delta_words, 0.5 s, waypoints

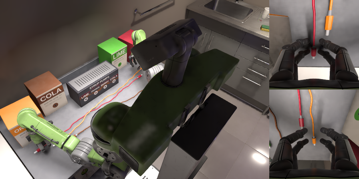R 59 952 1130, 1 100 1, -77 0 63, 34, tips 18 -25 146, 18 25 147, -18 25 147, -18 -25 147. L -451 1001 502, -1 100 -2, 74 -1 -68, 24, tips 18 21 146, 18 -19 146, -18 -19 146, -18 19 146. Base. Camera 1025, 3 73 68, 100 -4 0

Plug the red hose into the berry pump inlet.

R right 0 tipaway 0 close 1t500500501i500500500m500500500r500500500 L right 1 down 14 tipaway 0 open 5t500502501i500496501m500496501r500504501 B501500500
